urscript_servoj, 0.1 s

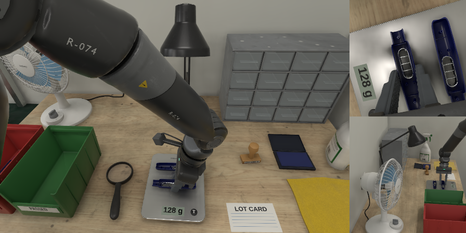R joints 36 25 -12 118 23 53 27, 388 -274 856, 0 33 -95, 100 -1 0, 25. Camera 48 -311 1376, 77 8 -63, 8 -100 -3
servoj([0.6250, 0.4427, -0.2056, 2.0669, 0.3946, 0.9290, 0.4699])
rq_move(196)

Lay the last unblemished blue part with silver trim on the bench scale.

rq_move(147)
